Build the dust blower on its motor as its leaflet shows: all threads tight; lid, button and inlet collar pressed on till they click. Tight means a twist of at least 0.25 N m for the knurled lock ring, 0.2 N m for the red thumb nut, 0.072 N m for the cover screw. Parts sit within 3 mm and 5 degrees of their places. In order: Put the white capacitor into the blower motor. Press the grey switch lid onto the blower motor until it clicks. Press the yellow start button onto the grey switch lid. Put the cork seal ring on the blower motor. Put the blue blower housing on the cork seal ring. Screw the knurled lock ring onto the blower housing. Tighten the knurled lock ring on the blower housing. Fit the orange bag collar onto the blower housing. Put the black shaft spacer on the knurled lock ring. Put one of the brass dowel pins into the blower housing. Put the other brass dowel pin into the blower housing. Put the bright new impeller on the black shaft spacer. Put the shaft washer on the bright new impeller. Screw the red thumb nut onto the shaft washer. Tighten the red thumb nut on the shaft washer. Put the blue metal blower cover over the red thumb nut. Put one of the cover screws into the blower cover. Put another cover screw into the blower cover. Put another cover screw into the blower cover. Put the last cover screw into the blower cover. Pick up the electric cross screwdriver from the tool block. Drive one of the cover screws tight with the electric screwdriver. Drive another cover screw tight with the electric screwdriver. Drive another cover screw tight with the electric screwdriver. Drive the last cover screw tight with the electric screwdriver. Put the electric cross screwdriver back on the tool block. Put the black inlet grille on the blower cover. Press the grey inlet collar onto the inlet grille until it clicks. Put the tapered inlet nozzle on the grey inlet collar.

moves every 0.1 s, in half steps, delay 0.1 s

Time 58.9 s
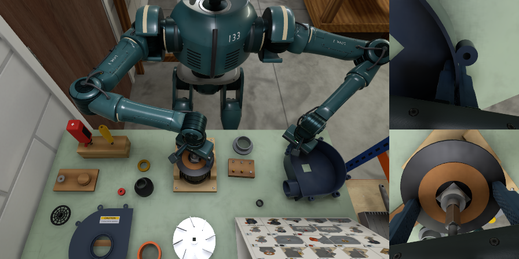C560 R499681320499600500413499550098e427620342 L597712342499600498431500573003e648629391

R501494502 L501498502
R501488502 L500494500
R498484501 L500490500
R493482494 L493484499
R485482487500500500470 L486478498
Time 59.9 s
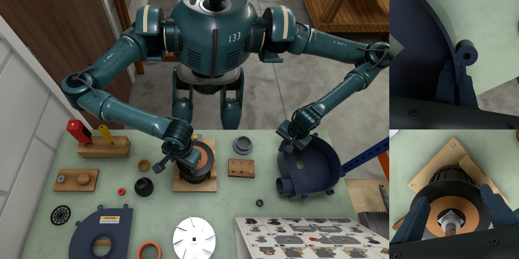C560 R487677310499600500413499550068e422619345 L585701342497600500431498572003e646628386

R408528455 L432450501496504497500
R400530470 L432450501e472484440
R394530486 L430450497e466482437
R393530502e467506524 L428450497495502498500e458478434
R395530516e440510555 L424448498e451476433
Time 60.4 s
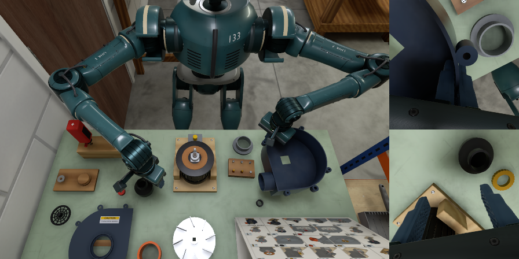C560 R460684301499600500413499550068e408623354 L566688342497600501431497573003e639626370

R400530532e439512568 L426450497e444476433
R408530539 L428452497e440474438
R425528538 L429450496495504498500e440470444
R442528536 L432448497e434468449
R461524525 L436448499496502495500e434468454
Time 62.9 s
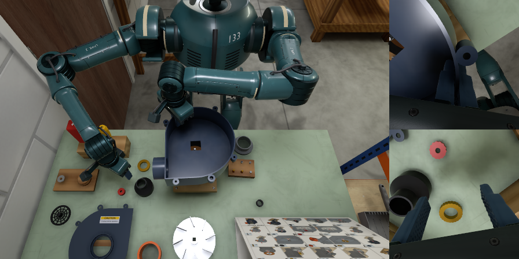C560 R431697313499600500413499550068e391627375 L484653341498600500436498577003e561604338

hold
L502494499494500496500
hold
L502496499494500496500
hold
L502498499494502496500
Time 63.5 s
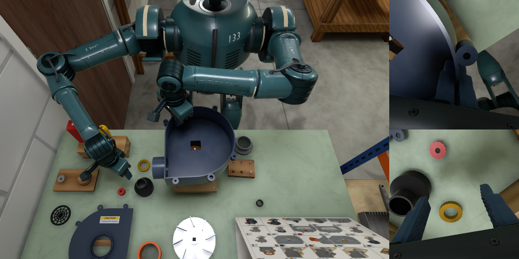C560 R431697313499600500413499550068e391627375 L484653341498600499436500576003e560603338

L501500497494504496500
L501502497496504497500
L501504497496504497500
L503508496494504496500
L501512497494504496500
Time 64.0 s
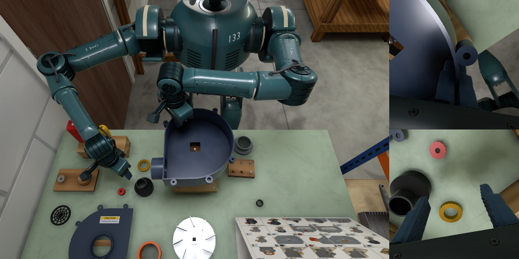C560 R431697313499600500413499550068e391627375 L484655340498600499438500579003e561604338

L501518497
L501526497
L501532497
L501532497
L501528497
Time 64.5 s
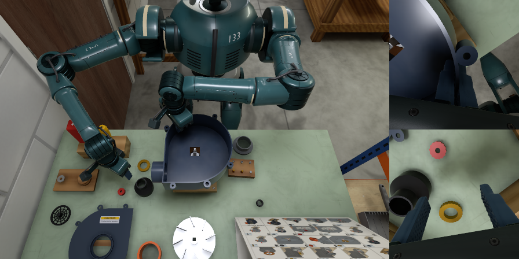C560 R431697313499600500413499550068e391627375 L484662340499600499439500580003e561608337

L503522501
L501514502
L502508499
L502500499
hold
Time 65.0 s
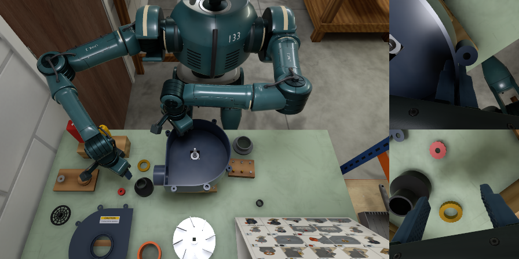C560 R431697313499600500413499550068e391627375 L484669340499600499439500580003e560611336

hold
hold
hold
L502494499
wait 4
L502498499
L500502500
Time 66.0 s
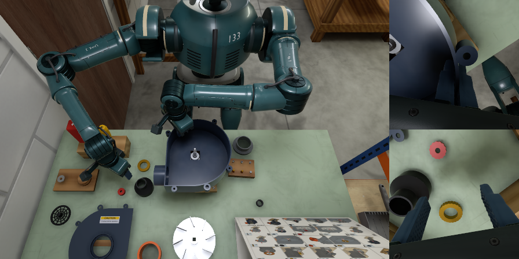C560 R431697313499600500413499550068e391627375 L484669340499600499439500580003e561611336

L500504500
L500504500
L502504499
L502504499
L502504499
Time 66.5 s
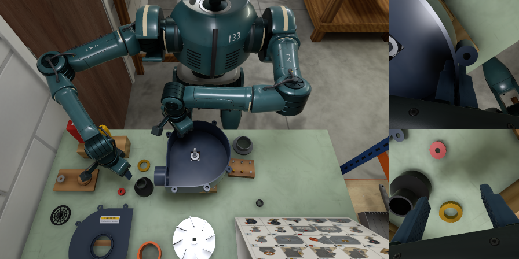C560 R431697313499600500413499550068e391627375 L484671340499600499439500580003e561612336

L500506500
L500506500
L501506502
L503504501
L500494500
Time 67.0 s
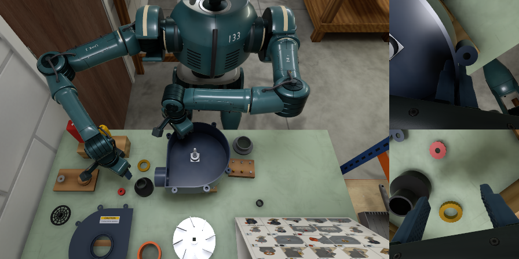C560 R431697313499600500413499550068e391627375 L484674340499600498440501580003e560613336

L502494499
hold
hold
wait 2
R504496505500494500500 L502496499495500498516
R511496510500486500500 L502500499500500500500
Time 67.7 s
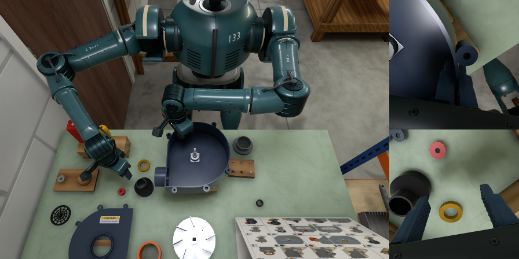C560 R431697313499600500413499550068e391627375 L484674340499600499440500580003e560613336

R522500518500472500500
R528506527500460500500
R535514537500448500500
R540524543500442500500
R538536538500446500500 L500494500
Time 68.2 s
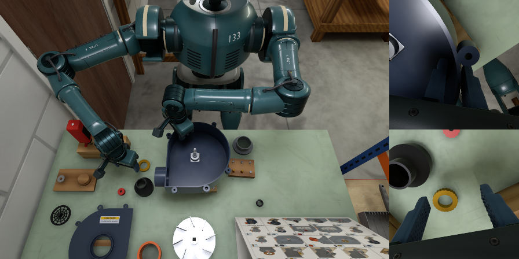C560 R438698319499600499402499521068e390627376 L484674340498600499440500580019e561614335

R534544530500454500500 L500486500
R526548523500468500500 L500474500
R519550517502482499500 L499462498
R511544508502492499500 L499450498
R504538503 L499442498
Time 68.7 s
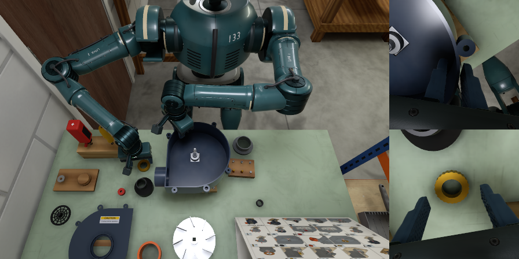C560 R447710327499600500401499484068e392632374 L484668340498600499440500580019e561611336

R499528503e503506496 L499436498
R498516501e501498497 L500438500
R499506498 L505446497
L517456490500500500524
L538470478
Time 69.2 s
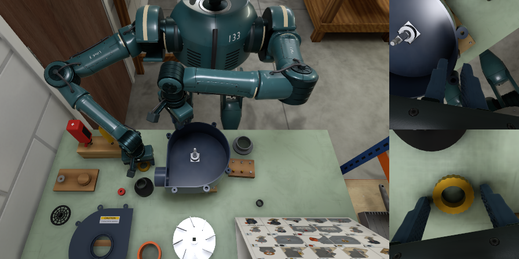C560 R447717327499600500402499483068e393634372 L485652339498600499440500580019e561603338

L558486468
L577502457
L593514449
L602522443
L602524441
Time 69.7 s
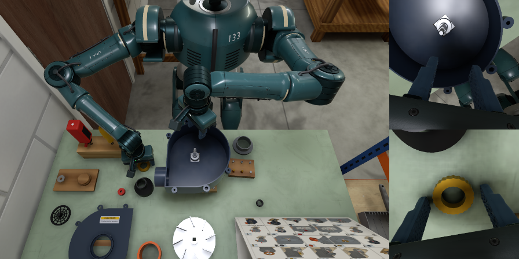C560 R447717327499600500402499483068e393634372 L502649329498600498440500580043e578603337

L598524441
L593524443
L590530447
L589540449
L585554451
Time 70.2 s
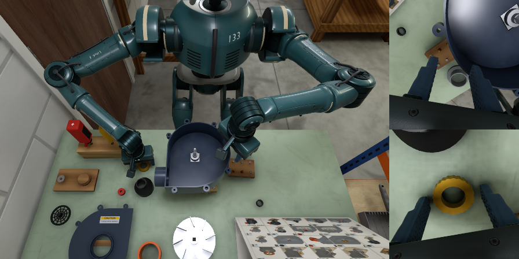C560 R447717327499600500402499483068e393634372 L529657313498600499440500580043e601611340

L582564453
L580572458
L576578460
L574578461
L575578458
